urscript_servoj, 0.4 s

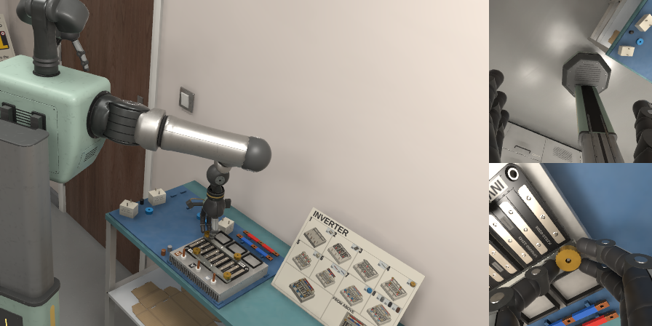R joints 71 74 -104 110 -61 -16 88, 377 -409 89, 0 0 -100, 82 57 -1, 18, tips 0 -20 145, 23 15 146, 0 16 147, -23 99 132. L joints 150 37 -119 113 -84 46 -114, 438 209 547, 0 0 -100, 0 -100 0, 126, tips 0 76 145, 23 -74 147, 0 -74 147, -23 -74 147. Torso joints 922. Base. Camera -1084 -878 1239, 84 22 -49, 33 -93 14
servoj([1.2342, 1.2977, -1.8132, 1.9254, -1.0631, -0.2761, 1.5309]) # right
rq_move(218) # right
set_thumb([0.000, -0.020, 0.145]) # right
set_index([0.023, 0.015, 0.146]) # right
set_middle([0.000, 0.016, 0.147]) # right
set_ring([-0.023, 0.099, 0.132]) # right
servoj([2.6223, 0.6495, -2.0849, 1.9761, -1.4596, 0.8024, -1.9884]) # left
rq_move(0) # left
set_thumb([0.000, 0.076, 0.145]) # left
set_index([0.023, -0.074, 0.147]) # left
set_middle([0.000, -0.074, 0.147]) # left
set_ring([-0.023, -0.074, 0.147]) # left
set_torso([0.922])
set_base([0.000, 0.000, 0.0000])

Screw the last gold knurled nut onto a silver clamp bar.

servoj([1.2160, 1.3038, -1.7921, 1.9244, -1.0676, -0.2739, 1.7136]) # right
rq_move(215) # right
set_thumb([0.000, -0.021, 0.145]) # right
set_index([0.023, 0.007, 0.147]) # right
set_middle([0.000, 0.017, 0.147]) # right
set_ring([-0.023, 0.103, 0.129]) # right
set_base([0.000, 0.000, 0.0005])
